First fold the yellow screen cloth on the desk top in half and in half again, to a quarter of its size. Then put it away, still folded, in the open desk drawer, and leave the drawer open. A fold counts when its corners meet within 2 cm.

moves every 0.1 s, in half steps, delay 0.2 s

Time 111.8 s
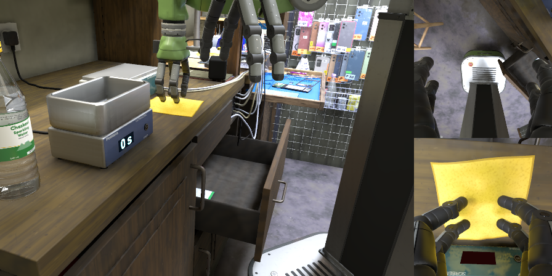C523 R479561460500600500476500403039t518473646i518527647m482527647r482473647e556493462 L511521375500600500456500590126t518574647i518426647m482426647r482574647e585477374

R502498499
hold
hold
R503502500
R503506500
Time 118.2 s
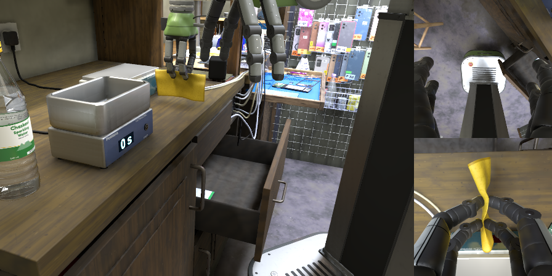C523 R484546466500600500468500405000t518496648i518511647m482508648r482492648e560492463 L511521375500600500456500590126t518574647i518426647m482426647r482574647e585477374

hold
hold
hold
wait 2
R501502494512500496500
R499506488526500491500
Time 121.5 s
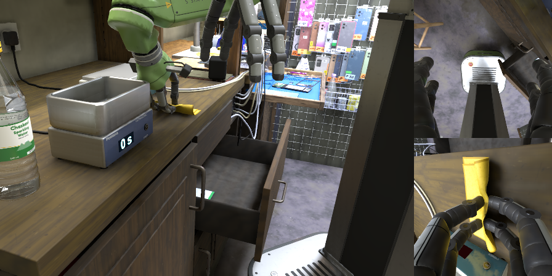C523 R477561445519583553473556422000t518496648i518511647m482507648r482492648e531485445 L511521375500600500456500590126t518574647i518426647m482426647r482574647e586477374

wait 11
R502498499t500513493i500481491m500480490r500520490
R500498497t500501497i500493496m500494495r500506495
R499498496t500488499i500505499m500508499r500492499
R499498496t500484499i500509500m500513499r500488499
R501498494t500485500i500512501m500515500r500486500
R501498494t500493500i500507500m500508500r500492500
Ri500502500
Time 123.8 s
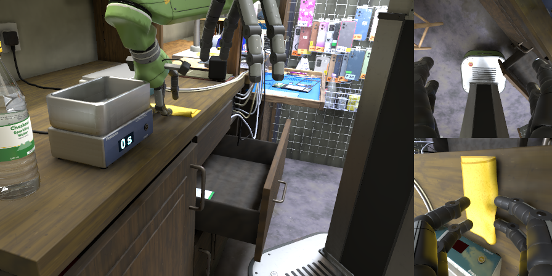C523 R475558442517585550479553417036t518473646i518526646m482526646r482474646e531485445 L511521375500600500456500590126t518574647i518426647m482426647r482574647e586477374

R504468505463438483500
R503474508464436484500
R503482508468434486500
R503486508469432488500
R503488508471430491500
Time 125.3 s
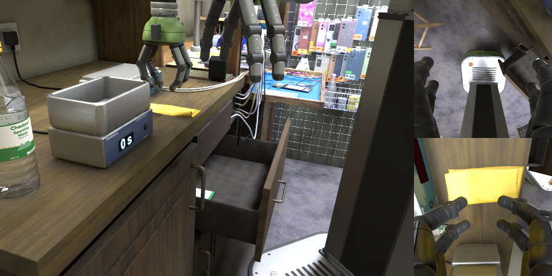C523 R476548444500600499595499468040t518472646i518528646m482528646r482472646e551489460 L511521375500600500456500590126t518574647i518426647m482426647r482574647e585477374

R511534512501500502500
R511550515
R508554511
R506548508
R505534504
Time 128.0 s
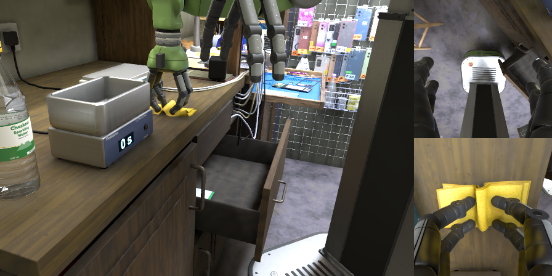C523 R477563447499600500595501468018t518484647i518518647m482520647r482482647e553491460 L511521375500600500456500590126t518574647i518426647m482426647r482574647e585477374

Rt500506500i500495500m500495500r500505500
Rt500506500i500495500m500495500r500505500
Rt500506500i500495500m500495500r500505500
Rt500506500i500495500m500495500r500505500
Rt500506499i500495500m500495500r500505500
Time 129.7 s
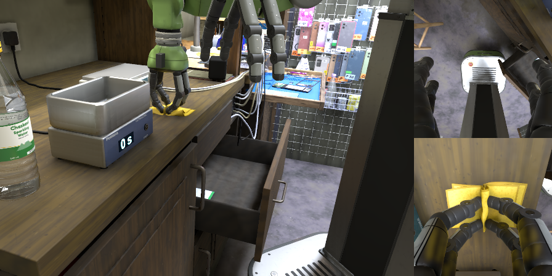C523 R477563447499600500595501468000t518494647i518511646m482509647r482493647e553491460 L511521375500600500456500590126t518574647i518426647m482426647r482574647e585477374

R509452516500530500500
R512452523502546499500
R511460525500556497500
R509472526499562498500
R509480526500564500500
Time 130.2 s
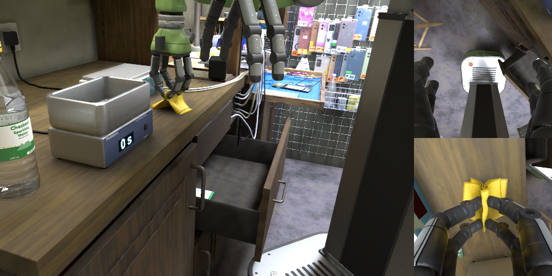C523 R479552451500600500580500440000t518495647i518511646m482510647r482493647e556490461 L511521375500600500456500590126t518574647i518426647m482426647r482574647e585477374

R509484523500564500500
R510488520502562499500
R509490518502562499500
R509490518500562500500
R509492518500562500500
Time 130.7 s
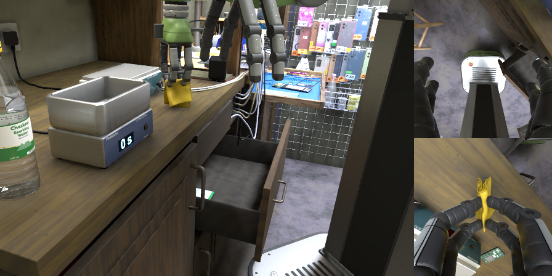C523 R481548457500600500533500406000t517495647i518511646m482509647r482493647e558491462 L511521375500600500456500590126t518574647i518426647m482426647r482574647e585477374

R507496517499564498500
R506496515500562500500
R505496514502552499500
R505498511502542499500
R504498505500524500500
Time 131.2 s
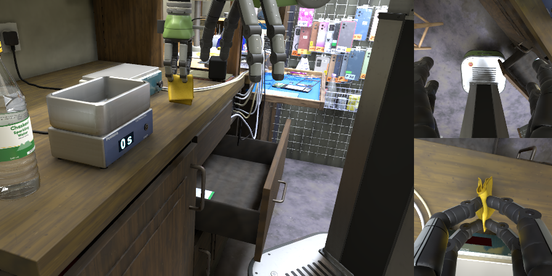C523 R483547462501600500478500402000t517495647i518511646m482509647r482493647e559491462 L511521375500600500456500590126t518574647i518426647m482426647r482574647e585477374

hold
hold
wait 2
R500500497512500496500
R501502494526500491500
R500502490533500491500
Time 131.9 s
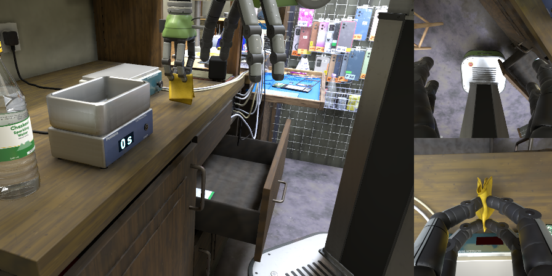C523 R483547463501600501468501405000t517495647i518511646m482509647r482493647e558491462 L511521375500600500456500590126t518574647i518426647m482426647r482574647e585477374

R499502488535500490500
R498502487535500490500i500479490
R497504485535500490500
R495508479535500490500
R493512473533500488500
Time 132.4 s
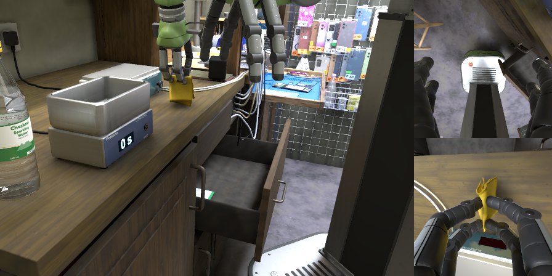C523 R482548461510595531470532410000t517495647i518510646m482509647r482493647e550490458 L511521375500600500456500590126t518574647i518426647m482426647r482574647e585477374

R491516467526500491500
R489520461518500494500
R490522460510500497500
R492524462504500499500
R491528464
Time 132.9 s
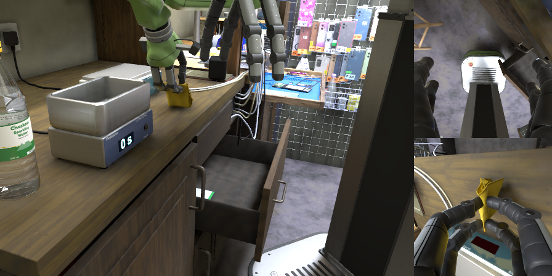C523 R479552453518583553473556421000t517494647i518510646m482509647r482493647e537487450 L511521375500600500456500590126t518574647i518426647m482426647r482574647e586477374

R490528465
R490524465
R492518469
R496510481
hold
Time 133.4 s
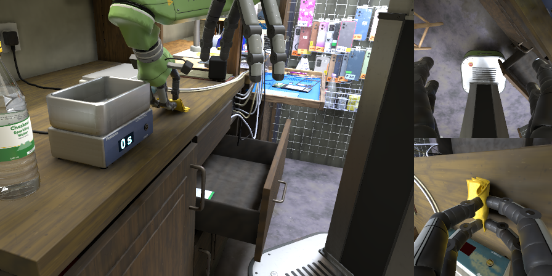C523 R476560444519582554473557422000t517494647i518510646m482509647r482493647e529484443 L511521375500600500456500590126t518574647i518426647m482426647r482574647e586477374

hold
hold
R502492496
R501488492
R503484490
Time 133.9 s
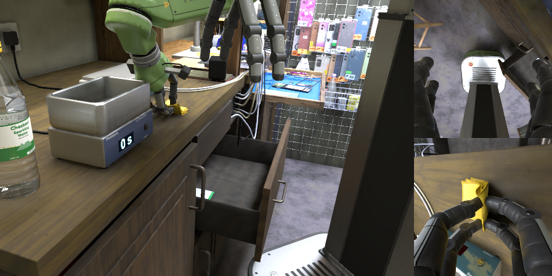C523 R476561442518583553473556422000t517494647i518510646m482509647r482493647e529484443 L511521375500600500456500590126t518574647i518426647m482426647r482574647e586477374

R504486492
hold
R502496499
hold
hold
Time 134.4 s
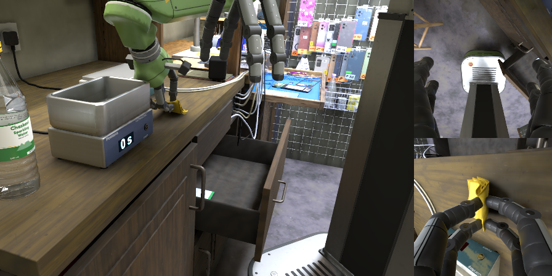C523 R476558440518583553473556422000t517494647i518510646m482509647r482493647e529484443 L511521375500600500456500590126t518574647i518426647m482426647r482574647e586477374

Rt501515492m500479489
Rt501508495i500486494m500486493r500513493
Rt501495499i500500499m500500498r500498498
Rt501487500i500509501m500510500r500488500
Rt501486500i500512501m500512500r500487500
Rm500511501r500488501
Rt500496500i500505500m500505500r500495500
Ri500501500
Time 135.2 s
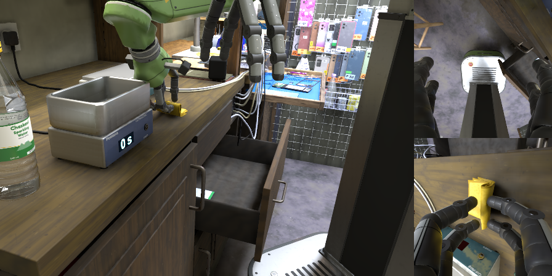C523 R476558440518583553473556422021t518481647i518518647m482518646r482482646e529484442 L511521375500600500456500590126t518574647i518426647m482426647r482574647e586477374

hold
Rt500501500
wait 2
R502498499498500501500t500497500i500503500m500503500r500497500
R499496496491500504500t500492500i500507500m500507500r500493500
R498496491482500506500t500493500i500507500r500493500
R498496487474500509500
R497492485470500510500
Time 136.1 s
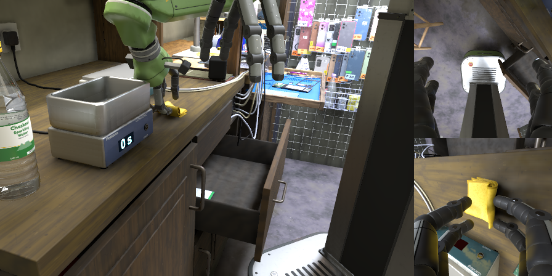C523 R476558439517585549472552419034t518475647i518525647m482525646r482475646e532485444 L511521375500600500456500590126t518574647i518426647m482426647r482574647e586477374

R497486485468498511500
R499482488467500512500
R499476496467500512500
R498470504468500511500
R497468520472500509500
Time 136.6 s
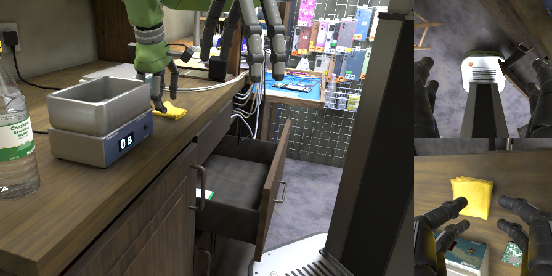C523 R474555435508597523469525408040t518472647i518528647m482528646r482472646e541489452 L511521375500600500456500590126t518574647i518426647m482426647r482574647e586477374

R495472534476500508500
R491480539482500506500
R492488536490500503500
R495492521
hold
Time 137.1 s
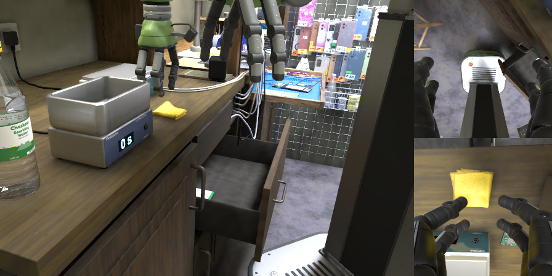C523 R472548441500600501468501405040t518472647i518528647m482528646r482472646e547491458 L511521375500600500456500590126t518574647i518426647m482426647r482574647e586477374

hold
hold
R509502498t500494500i500506500m500506500r500495500
R518502497498502501500t500489500i500511500m500511500r500489500
R522504496t500484500i500516500m500516500r500484500
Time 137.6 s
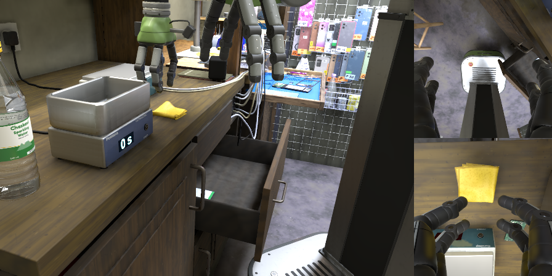C523 R472548443500600500468501405040t518472647i518528647m482528646r482472646e547491459 L511521375500600500456500590126t518574647i518426647m482426647r482574647e586477374

R525504497500502500500t500483500i500518500m500518500r500482500
R526506495t500486500i500515500m500515500r500485500
R525506494501502502500m500510500
R524506495
R524506495500502500500r500498500
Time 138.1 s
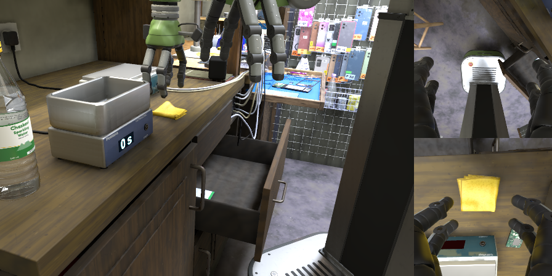C523 R477549441500600500467500406084t518450647i518550647m482549647r482451647e553492459 L511521375500600500456500590126t518574647i518426647m482426647r482574647e586477374

R524506495500504500500
R525510497
R524512495
R521512495500502500500
R519514496
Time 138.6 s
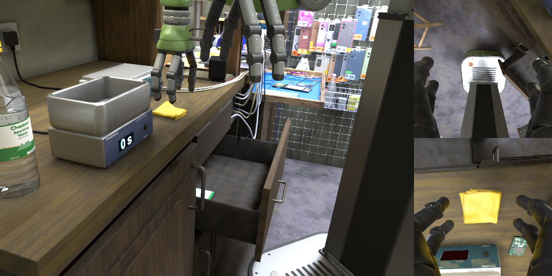C523 R483552440499600501464500407088t518448647i518552647m482552647r482448647e558493461 L511521375500600500456500590126t518574647i518426647m482426647r482574647e585477374

R518516497
R516518498
R513520498498502501500
R510522497
R507524500
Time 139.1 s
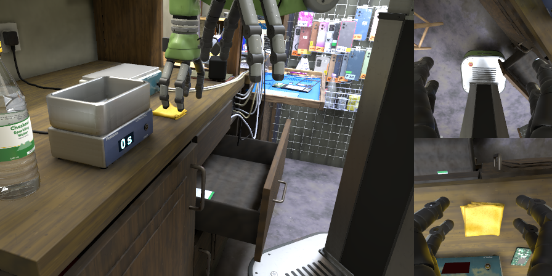C523 R488556439499600501463500407088t518448647i518552647m482552647r482448647e562493461 L511521375500600500456500590126t518574647i518426647m482426647r482574647e585477374

R504522499
R503518500
R502514499500500500500
R500508500
R501504502
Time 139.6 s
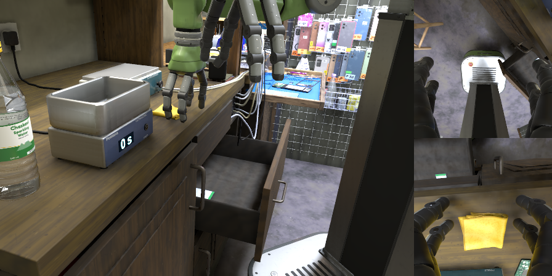C523 R489562439499600500463500407088t518448647i518552647m482552647r482448647e562494462 L511521375500600500456500590126t518574647i518426647m482426647r482574647e585477374

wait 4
R502500499
hold
hold
Rt500502500i500499500m500498500r500501500
Rt500507500i500493500m500492500r500508500
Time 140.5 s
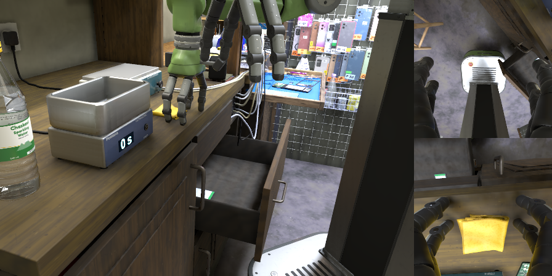C523 R489564439499600500463500407088t518448647i518552647m482552647r482448647e562494462 L511521375500600500456500590126t518574647i518426647m482426647r482574647e585477374

R503502500t500512500i500485500m500484500r500516500
Rt500516499i500477499m500478499r500522499
R503500500t500511499i500483499m500485499r500516499
Rt500494500i500506500m500508500r500492500
Ri500515500r500486500
Ri500518500r500486500
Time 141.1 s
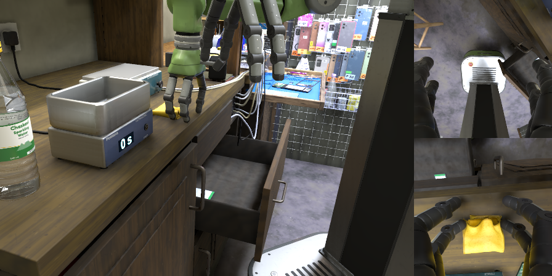C523 R489564439499600500463500407055t518463646i518533646m482534646r482466646e562494462 L511521375500600500456500590126t518574647i518426647m482426647r482574647e585477374

Ri500513499r500492500
Rm500502500r500498500
Rt500502500i500496500m500496500r500504500
Rt500508500i500485501m500489500r500512500
Rt500513499i500477499m500481498r500520498
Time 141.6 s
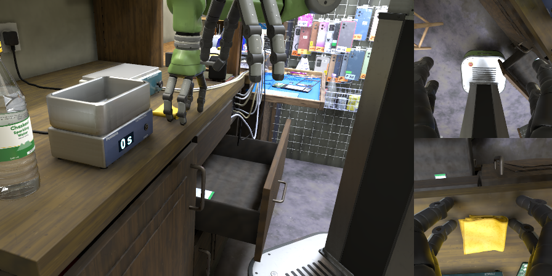C523 R489564439499600500463500407081t518454647i518552646m482545646r482453646e562494462 L511521375500600500456500590126t518574647i518426647m482426647r482574647e585477374

Rt500499500i500498500m500502500r500499500
R503502500t500501500i500499500m500499500r500501500
Rt500496500i500507501m500508501r500492501
Rt500499500m500505501
Ri500505500m500506500r500495500
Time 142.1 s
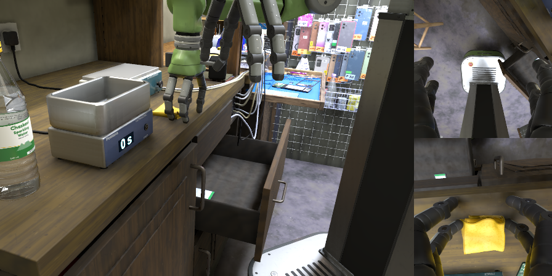C523 R489564439499600500463500407062t518461647i518538646m482537646r482462646e562494462 L511521375500600500456500590126t518574647i518426647m482426647r482574647e585477374

Ri500505500r500496500
Rm500504500r500496500
R502500499i500503501
Rr500497501
Rm500501500r500499501
Rm500499500r500501500
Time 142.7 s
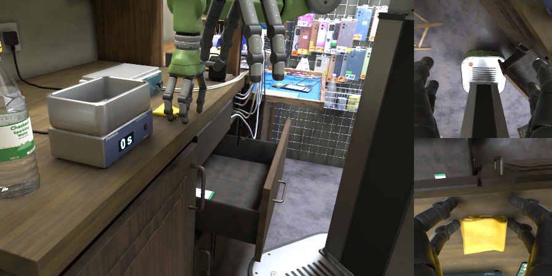C523 R489563439499600500463500407068t518459647i518543647m482544647r482456647e562494462 L511521375500600500456500590126t518574647i518426647m482426647r482574647e585477374

Ri500501500m500498500r500502500
hold
Rr500502500
Rt500501500i500499500m500498500
Rt500505499i500492499m500493499r500508499
Rt500511498i500485498m500485498r500515498
Rt500515498i500478497m500479497r500522497
R501500502t500496501i500503501m500504501r500496501
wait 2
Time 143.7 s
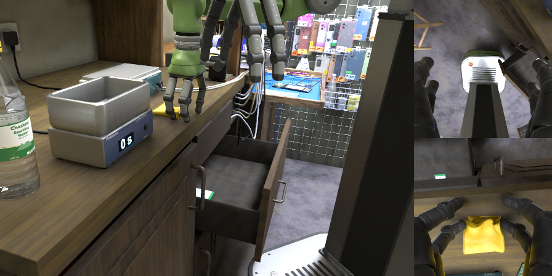C523 R489564439500600500463500407039t518471645i518527645m482526645r482474645e562494462 L511521375500600500456500590126t518574647i518426647m482426647r482574647e585477374

Ri500509500m500508500r500492500
Rm500505500r500495500
Ri500505500m500502500r500496500
hold
hold
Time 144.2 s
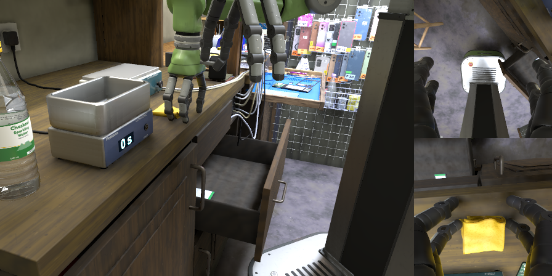C523 R489564439499600500463500407064t518461647i518540646m482540647r482460646e562494462 L511521375500600500456500590126t518574647i518426647m482426647r482574647e585477374

R503498500t500494500i500508500m500507500r500491500
Ri500510500m500508500r500490500
R500500500t500495500i500506500m500506500r500494500
Ri500499500m500501500r500501500
hold
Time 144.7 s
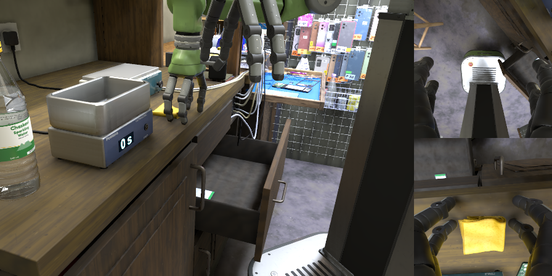C523 R489564439499600500463500407078t518455647i518549646m482547647r482451647e562494462 L511521375500600500456500590126t518574647i518426647m482426647r482574647e585477374

Ri500497500r500503500
R502492499500498500500i500498500r500503500
R502482499500494500500i500498500
R497472500500484500500t500505500i500494500m500495500r500505500
R490464500500470500500t500511500i500489500m500489500r500510500
R487464499500460500500t500511500i500488500m500488500r500512500
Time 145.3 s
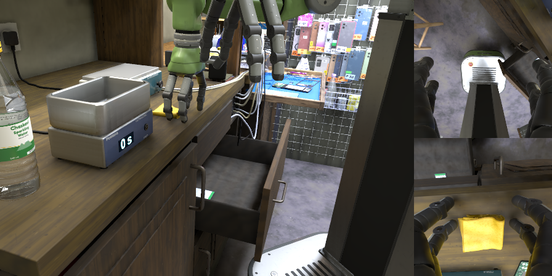C523 R488561439500600500466500406075t518454647i518546646m482546647r482455647e562494462 L511521375500600500456500590126t518574647i518426647m482426647r482574647e585477374

R487470499500454500500t500512500i500488500m500488500r500512500
R487478499502452499500t500512500i500488500m500488500r500512500
R487482499502452499500t500510500i500489500m500488500r500511500
R488484497500452500500t500504499i500494499m500493499r500507499
R487486499500452500500t500502500i500499500m500499500r500501500
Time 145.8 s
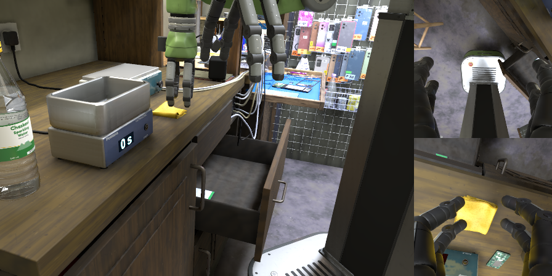C523 R485554439500600500505500400040t518473647i518529647m482529647r482471647e558492460 L511521375500600500456500590126t518574647i518426647m482426647r482574647e585477374

R487488499500452500500t500502500i500498500m500498500r500502500
R487490499500450500500t500507498i500491498m500491498r500509498
R490492500500450500500t500501500i500499500m500498500r500502500
R490492500500452500500i500500501
R490492500500452500500
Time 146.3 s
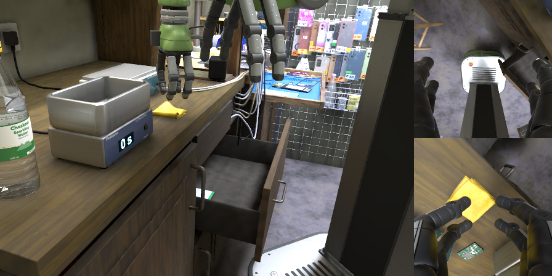C523 R481551439500600500548500413025t518480646i518521645m482521646r482480646e555491460 L511521375500600500456500590126t518574647i518426647m482426647r482574647e585477374

R490492497500452500500
R490492497500452500500
R489494498500452500500
R490494500501458502500
R493494500501466502500
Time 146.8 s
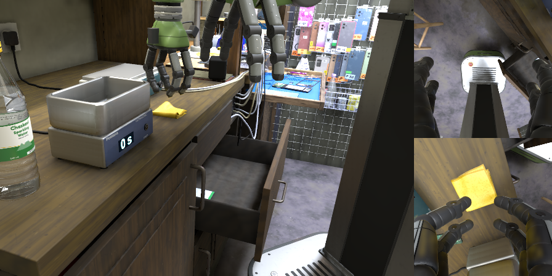C523 R478549438501600500582499442029t518477647i518523647m482523646r482478646e551490459 L511521375500600500456500590126t518574647i518426647m482426647r482574647e586477374

R497496500500478500500
hold
hold
hold
R507514510498498501500
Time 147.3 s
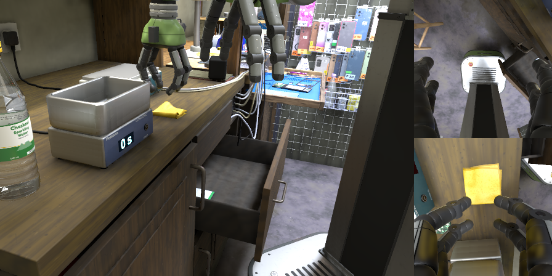C523 R476548438500600500592500461029t518477647i518523647m482523646r482478646e550489458 L511521375500600500456500590126t518574647i518426647m482426647r482574647e586477374

R513530521498496501500
R515544524500494500500
R511548522501496502500
R508544514
R505534506
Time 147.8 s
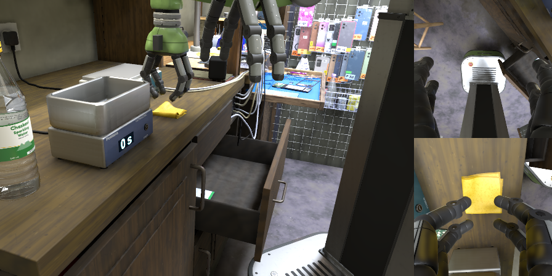C523 R478556442500600500593499464029t518477647i518523647m482523646r482477646e553491460 L511521375500600500456500590126t518574647i518426647m482426647r482574647e586477374

R503518500
R503504500498498501500
hold
R503498500500500500500
hold
